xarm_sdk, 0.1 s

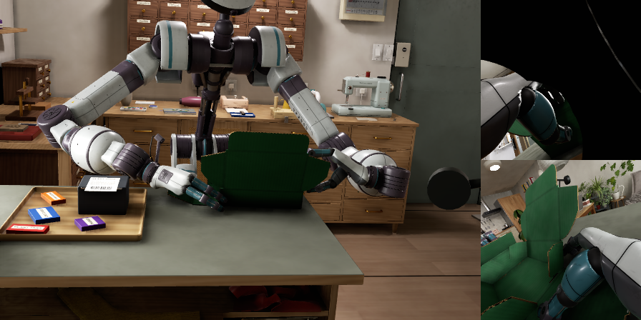R 731 -162 877, -4 85 -52, 98 13 13, 119, tips 32 -13 148, 30 120 154, 6 138 150. L 749 115 936, -21 -86 -47, 11 46 -88, 55, tips 21 -20 153, 30 -96 155, 5 -96 154. Base. Camera 2174 -509 1361, -93 27 -24, 27 96 6
right.set_servo_cartesian([730.9, -162.5, 876.9, 165.5, -57.5, 110.0])
right.set_gripper_position(850)
right.move_thumb(32.4, -13.4, 148.5)
right.move_index(30.4, 119.7, 154.1)
right.move_middle(5.6, 138.4, 149.8)
left.set_servo_cartesian([748.6, 115.3, 936.3, -118.1, 0.2, 166.3])
left.set_gripper_position(394)
left.move_thumb(21.2, -20.4, 152.9)
left.move_index(29.9, -96.1, 155.0)
left.move_middle(5.3, -95.9, 153.9)
base.move(0.0, 0.0, 0.0)

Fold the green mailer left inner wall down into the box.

right.set_servo_cartesian([731.7, -159.4, 870.9, 162.4, -56.9, 112.3])
right.set_gripper_position(760)
right.move_thumb(20.3, -6.4, 149.5)
right.move_index(31.4, 100.7, 155.1)
right.move_middle(5.5, 138.2, 149.9)
left.set_servo_cartesian([749.7, 115.4, 934.9, -118.2, 0.1, 166.4])
left.set_gripper_position(397)
left.move_thumb(21.2, -20.5, 152.9)
left.move_index(29.9, -96.1, 154.2)
left.move_middle(5.3, -96.0, 154.0)
base.move(0.3, 0.1, 0.0)
